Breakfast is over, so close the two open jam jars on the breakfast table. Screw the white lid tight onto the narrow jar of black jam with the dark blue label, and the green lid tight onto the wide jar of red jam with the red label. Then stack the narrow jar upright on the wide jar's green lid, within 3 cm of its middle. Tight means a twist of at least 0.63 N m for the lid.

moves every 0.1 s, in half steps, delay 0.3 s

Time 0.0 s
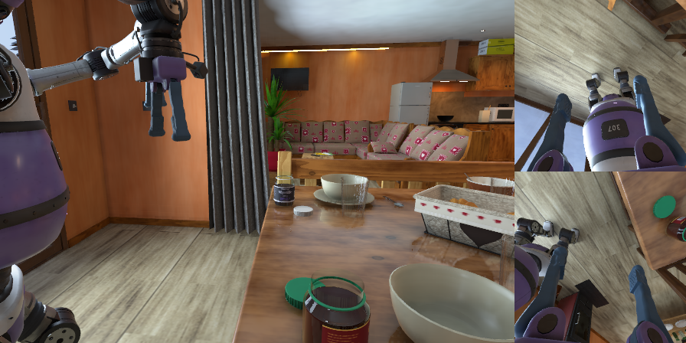C512 R460512379500600500561500421100e414440316 L419496486500600500561500421100e356458533

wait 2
R506500499502502499500
R515502499504502498500e505514493
R522506500507504496500e509526487
R531508500509506496500e512534483
R541510502513506494500e516544483
R548514503514506493500e520552481
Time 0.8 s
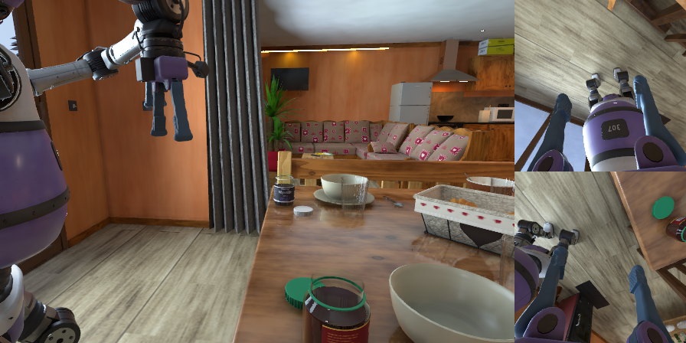C512 R461512379501600501561501420100e414441315 L419496486500600500561500421100e356458533

R555518502514508493500e522560482
R561524506514510493500e529570486
R565530510516512492500e531578491
R568536516516512492500e534582497
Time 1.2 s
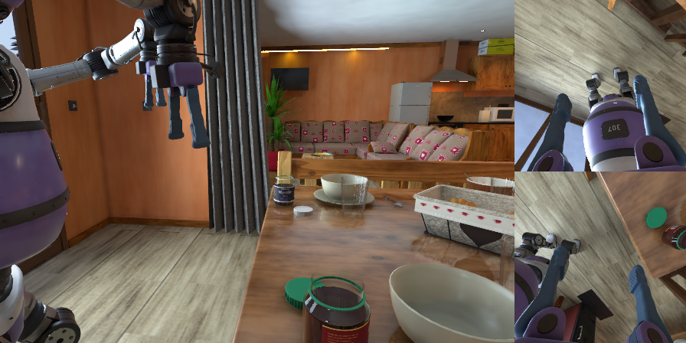C512 R470514380505599510557506418100e418451311 L419496486500600500561500421100e356458533

R569542522516510492500e538586506
R571546532514510493500e544588516
R570552543513510494500
R567556554511508495500e551586540
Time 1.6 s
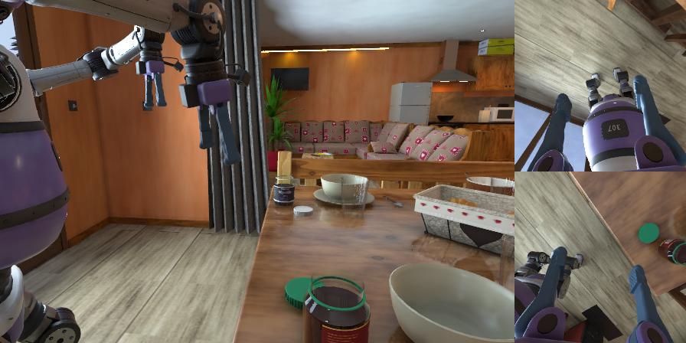C512 R484521382511597522550513415100e425468310 L419496486500600500561500421100e356458533

R562556568511506495500e547580550
R558554583508504494500e550574565
R552554593505502493500e550570576
R545546605505500491500e546560584
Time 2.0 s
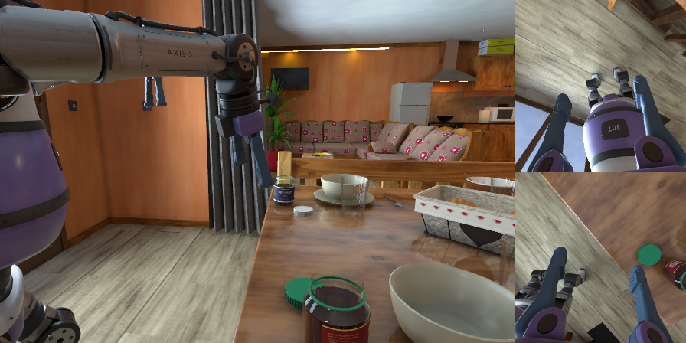C512 R500533391516594531545521413100e436488316 L419496486500600500561500421100e356458533

R538538613503498492500e543550592
R530530619500496491500e540538599
R521522621497496488500e535530599
R515510622496494487500e529518599
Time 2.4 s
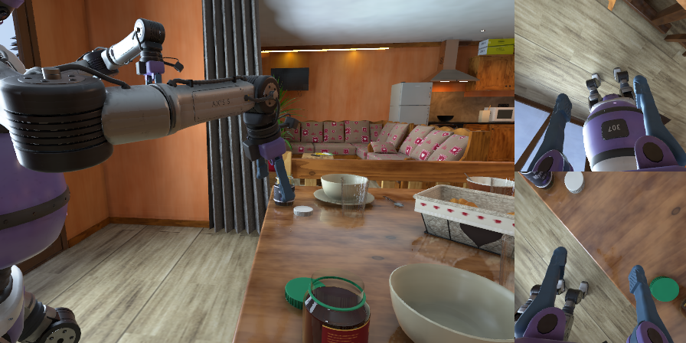C512 R512544411520591535545523414100e447504333 L419496486500600500561500421100e356458533

R509502618497492486500e522510599
R503494615497494484500e515504595
R499490607495494485500e513498590
R496484600495492485500e509494582
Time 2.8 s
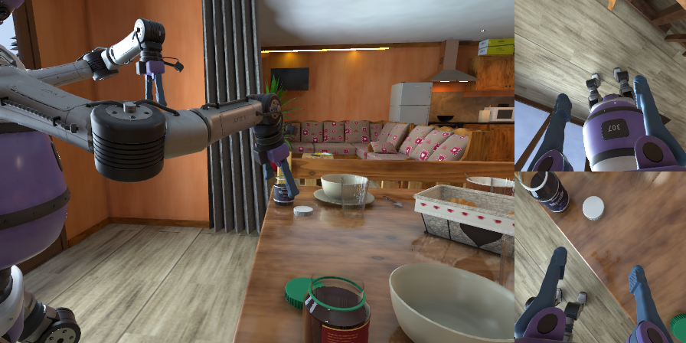C512 R517549438525590534550518415100e455511356 L419497486500600500561500421100e356458533

R494480588497494484500e502490572
R492480575497494486500e499488561
R492482562497494488500
R492486548497496490500
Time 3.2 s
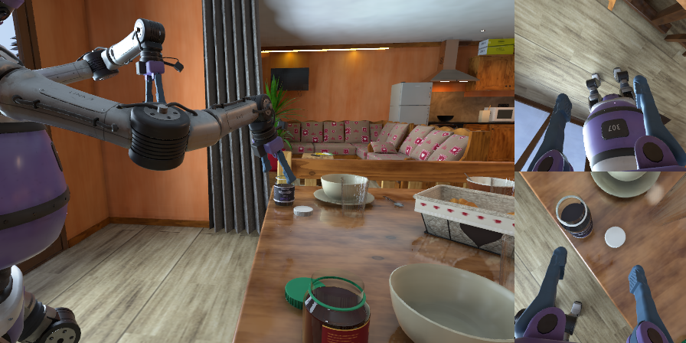C512 R517547462533589533556509418100e458510376 L419497486500600500561500421100e356458533

R493486537498498492500
R495490522499498494500
R498494510
hold
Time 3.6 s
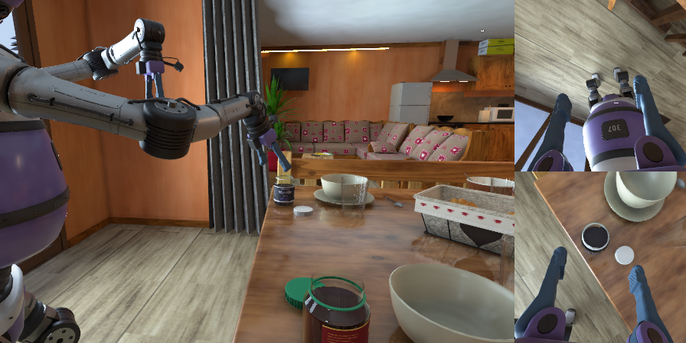C512 R515543476540586532560502420100e457508388 L419497486500600500561500421100e356458533

hold
hold
R509522509
R518544518
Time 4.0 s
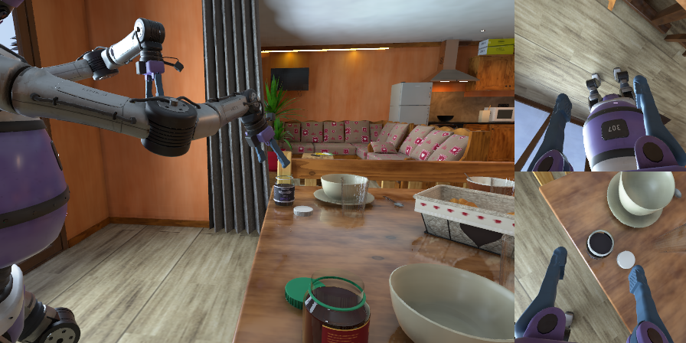C512 R515542479542585532561500421100e457507391 L419496486500600500561500421100e356458533

R527558523
R533560522
R530558521
R525554519
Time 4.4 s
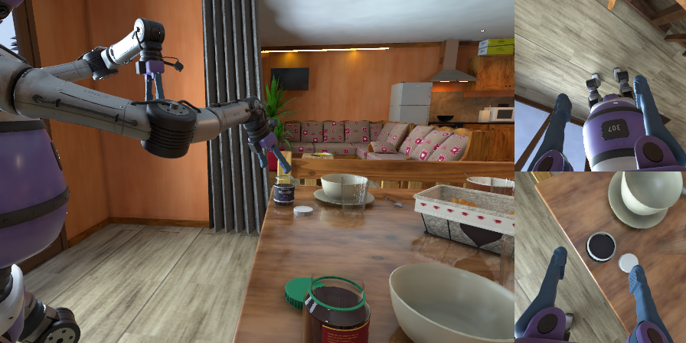C512 R518548482541585532561500421100e456508394 L419496486500600500561500421100e356458533

R522546518
R517534516
R509518509
hold
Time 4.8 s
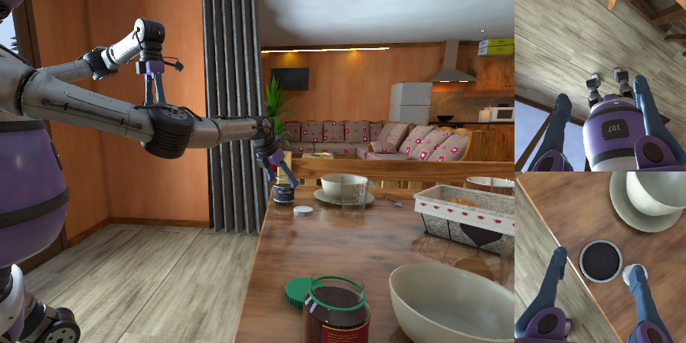C512 R523560486541585532561500421100e452510404 L419496486500600500561500421100e356458533

hold
hold
R500500500500500500460
R500500500500500500460
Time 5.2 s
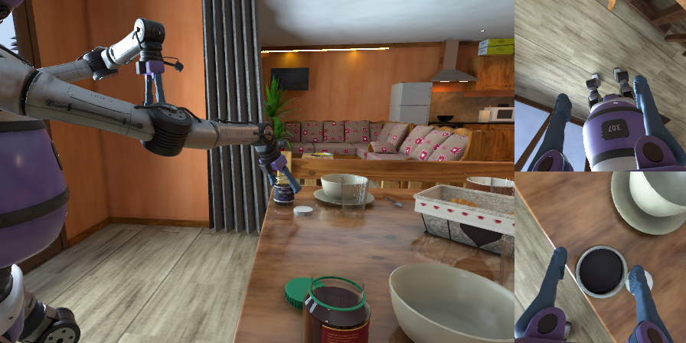C512 R525564488541585532561500421100e450510410 L419496486500600500561500421100e356458533

R500500500500500500460
R500500500500500500460
R500500500500500500460
R500500500500500500490
R500500500500500500490
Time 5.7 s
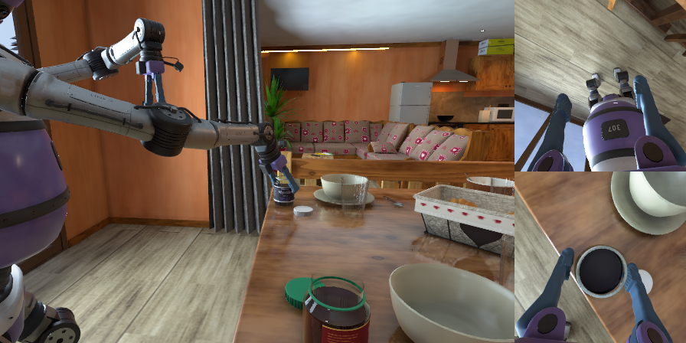C512 R526564488542585532561500421070e450510410 L419496486500600500561500421100e356458533

R500500500500500500490
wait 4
R496486487
R489474468
R482476444
R475486426e523518393
R477494413e519512388
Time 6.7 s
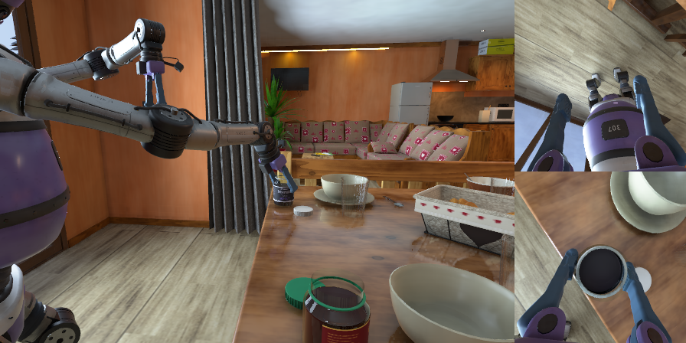C512 R525563486542585531561500420070e451511408 L419497486500600500561500421100e356458533

R483496410
R490496411
R496496411
R502496410
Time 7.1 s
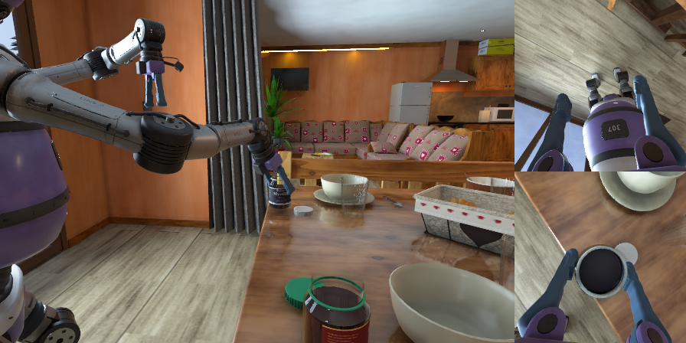C512 R520561469542585532561500421070e455514386 L419496486500600500561500421100e356458533

R507496410
R508494412
R506492412
R503492411
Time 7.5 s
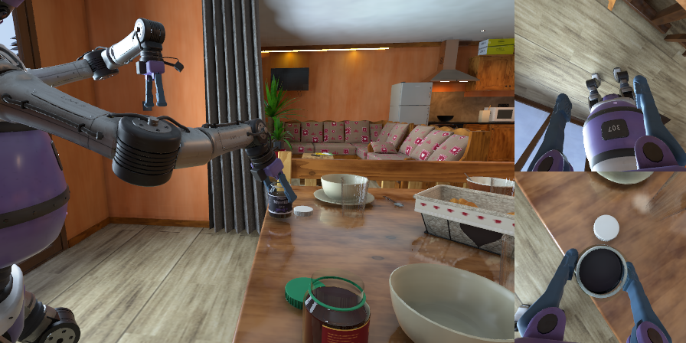C512 R519561449542585532561500421070e455515366 L419496486500600500561500421100e356458533

R502494412e483472428
R502494410e481468429
R502498410
R501504420
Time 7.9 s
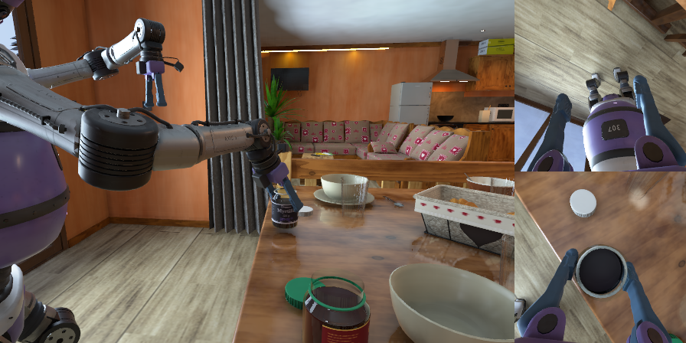C512 R521561430542585532561500421070e452512349 L419496486500600500561500421100e356458533

R501508435
R501514462
R502516486
R501512497
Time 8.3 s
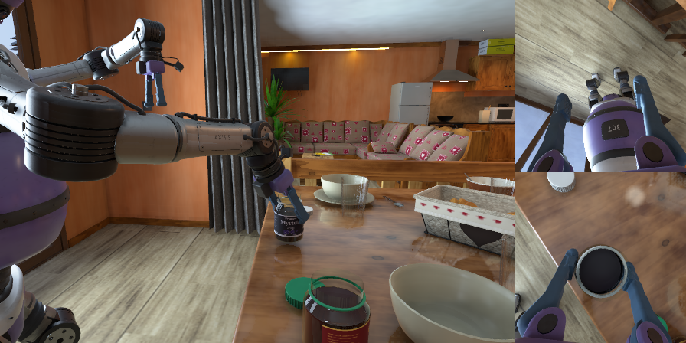C512 R521561411542585532561500421070e447506334 L419496486500600500561500421100e356458533

hold
hold
R498500501500500500530
hold
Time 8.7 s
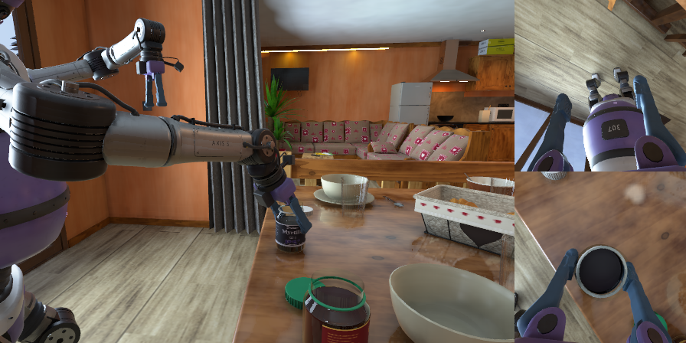C512 R521564408542585532561500421070e445505331 L419496486500600500561500421100e356458533

hold
hold
hold
hold
R499498498
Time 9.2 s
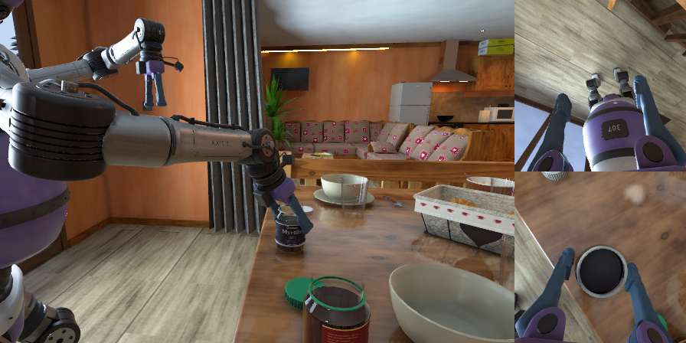C512 R521564408542585532561500421091e445505331 L419496486500600500561500421100e356458533

R490482494
R479464488
R468442480
R464424476
R471418487500502500500
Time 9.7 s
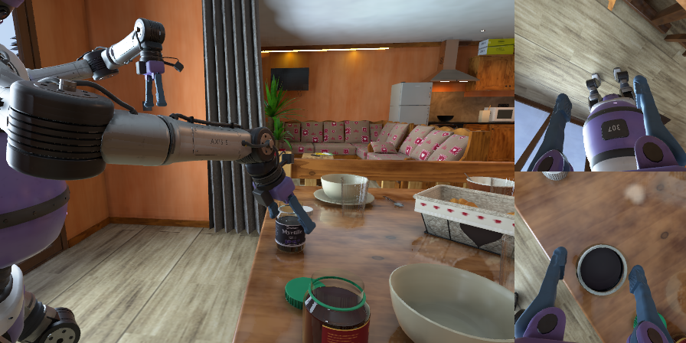C512 R520563407542585532561500421100e445504330 L419497486500600500561500421100e356458533

R484424508500502500497
R497448548500504500500
R506476584502506499497
R512494601502508499500
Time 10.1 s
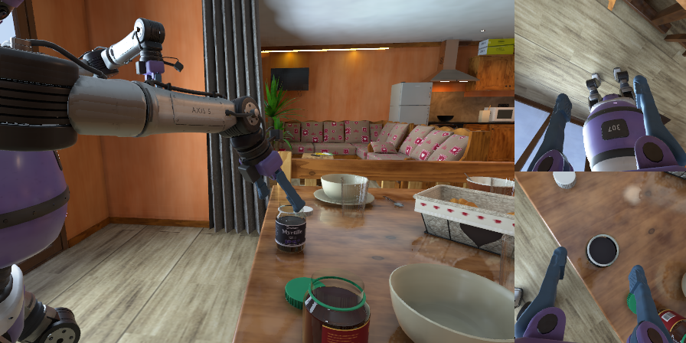C512 R513548404542585532560500420100e441496323 L419496486500600500561500421100e356458533

R512500606501508497500e544536590
R507502606501508497500
R507504601501508497496
R512516597503508496500
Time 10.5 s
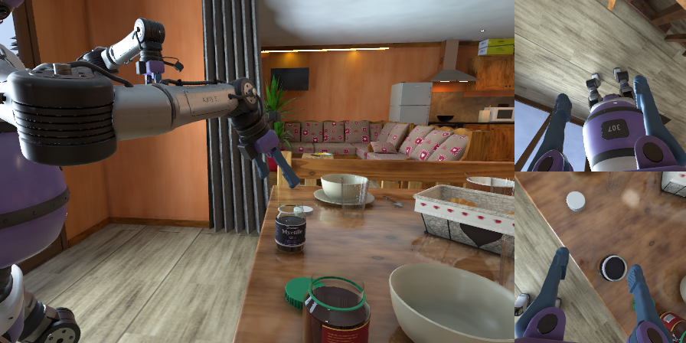C512 R514540419544585530557500418095e448503334 L419496486500600500561500421100e356458533

R522526590503508496500
R531540576501506497500
R536552565501504497500
R541564547
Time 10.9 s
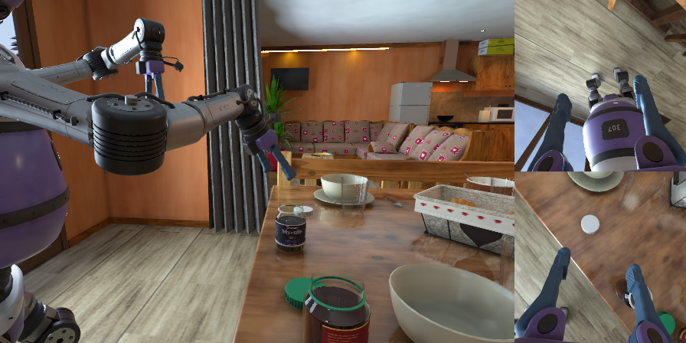C512 R516542442547583528552500414091e455509355 L419496486500600500561500421100e356458533

R540568532501500497503
R534556519
R525538510
R513518503502500499496
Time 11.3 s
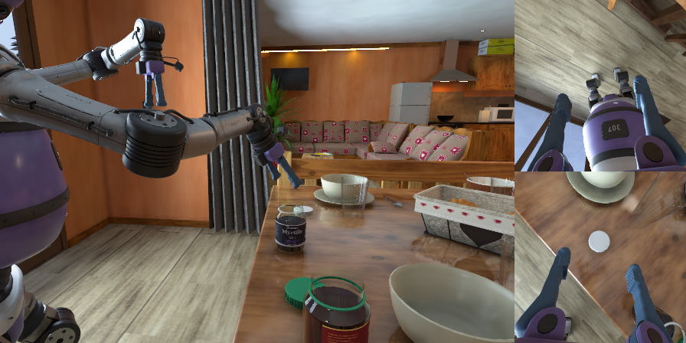C512 R524553456549583527549500413091e456514373 L419496486500600500561500421100e356458533

R503506501
R502500499500500500500
hold
hold
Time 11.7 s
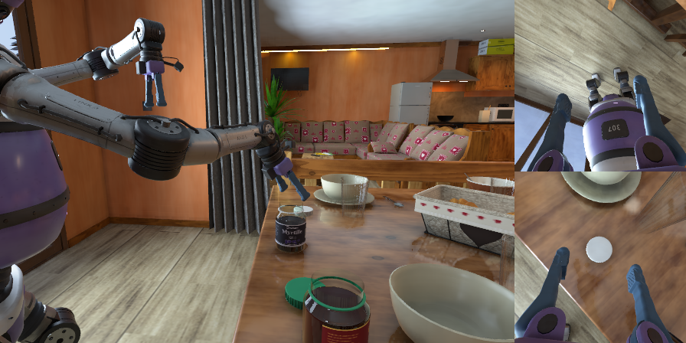C512 R529562460549583528549500413094e455516379 L419496486500600500561500421100e356458533

hold
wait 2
R512520505
R523540511
R526550516
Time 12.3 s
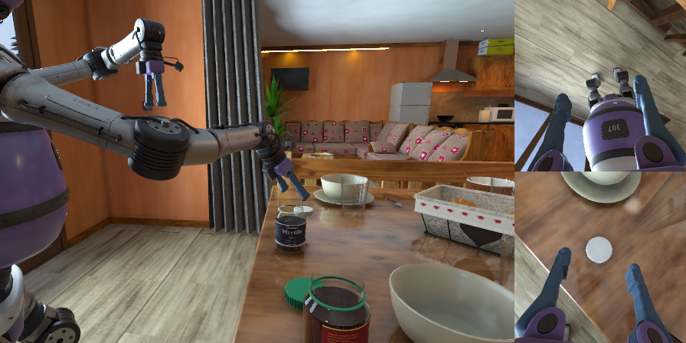C512 R530562460549583528549500413090e455516379 L419496486500600500561500421100e356458533

R527548518
R524542517
R520534514
R513518509
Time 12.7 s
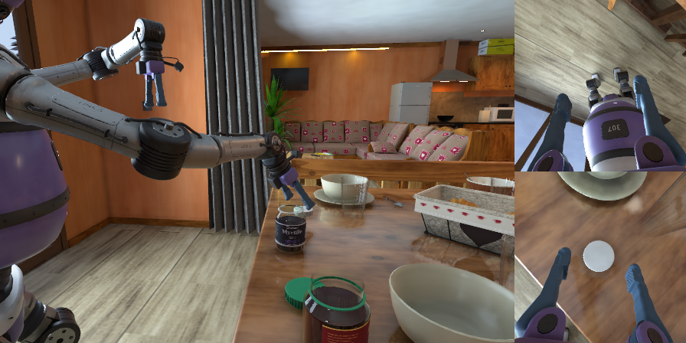C512 R534570462549583527549500413090e454517386 L419496486500600500561500421100e356458533

hold
R500500500
hold
hold
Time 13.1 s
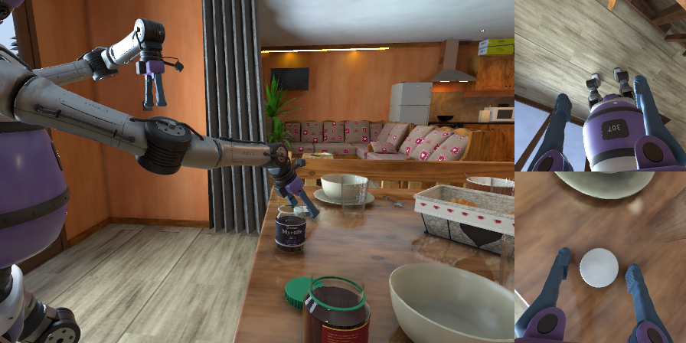C512 R538576465549583528549500413090e452517396 L419496486500600500561500421100e356458533

hold
R500500500500500500460
R500500500500500500460
R500500500500500500460
R500500500500500500460
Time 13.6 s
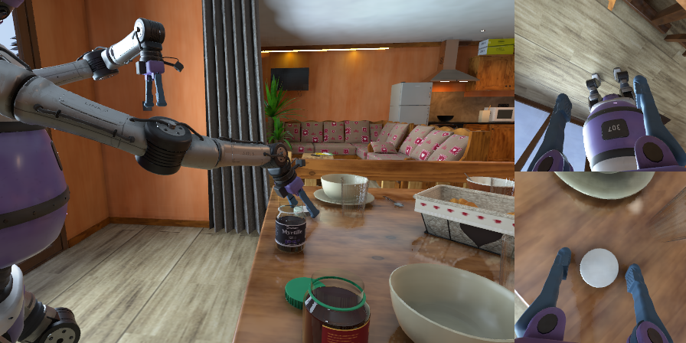C512 R538576465549583528549500413090e452517397 L419496486500600500561500421100e356458533

R500500500500500500460
R500500500500500500490
R500500500500500500490
R500500500500500500490
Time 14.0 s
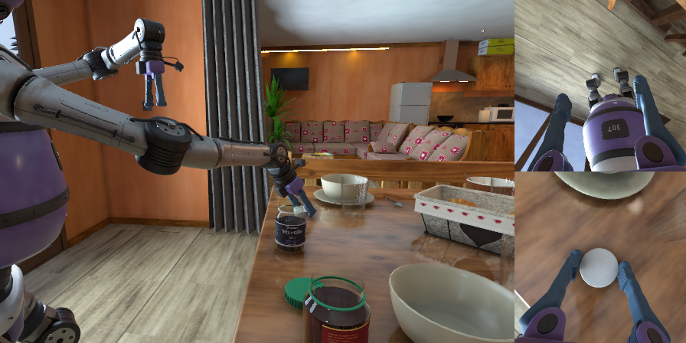C512 R538576465549583528549500413058e452517397 L419496486500600500561500421100e356458533

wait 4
R493486490
R482476478e514500442
R471484459
R460496446
R452502439
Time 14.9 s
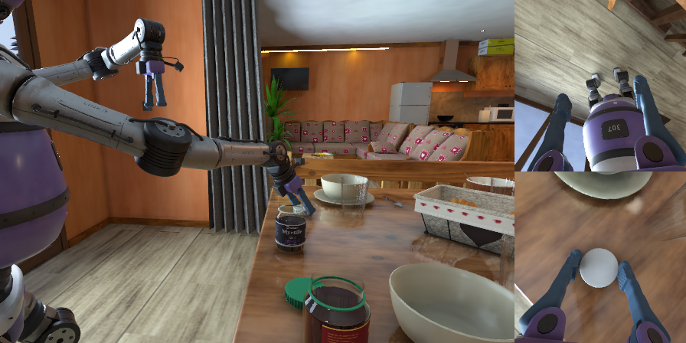C512 R537574463550582527549500413058e453518394 L419496486500600500561500421100e356458533

R449502438
R455504444
R465508455
R480516472
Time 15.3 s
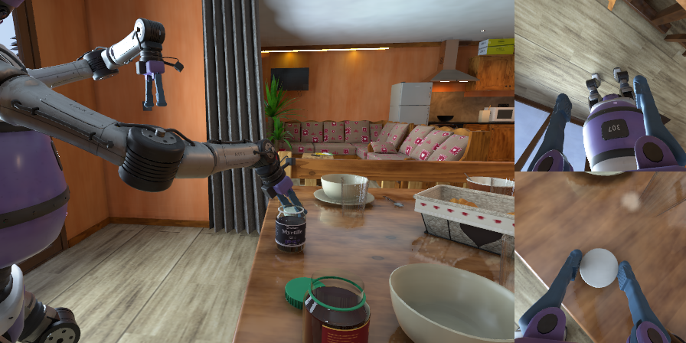C512 R529573453550582527549500413058e454520374 L419496486500600500561500421100e356458533

R492520488
R498514496
hold
hold
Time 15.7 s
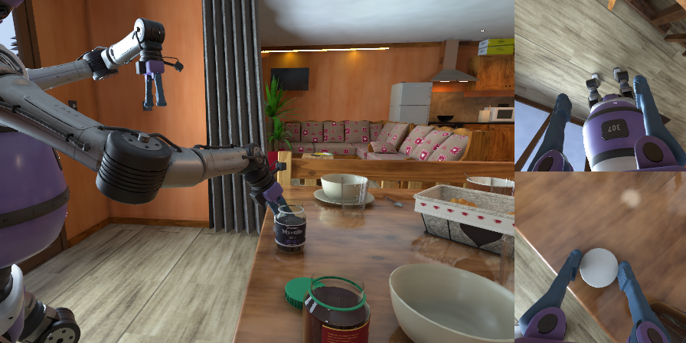C512 R521575443550582528549500413058e452521361 L419496486500600500561500421100e356458533

R501502502500500500527
hold
hold
R500502500
hold
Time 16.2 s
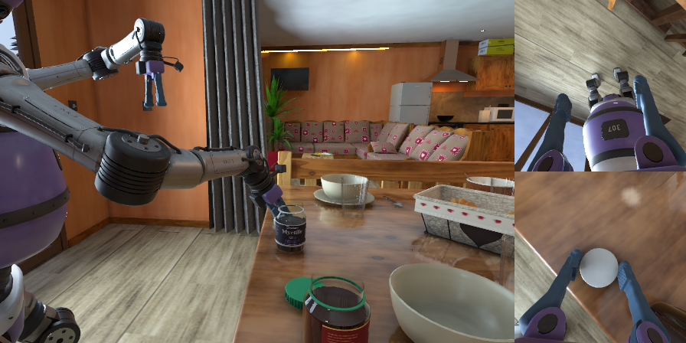C512 R521576443549583528549500413058e451522361 L419496486500600500561500421100e356458533

hold
R496490495
R484470490
R478460486491488500500
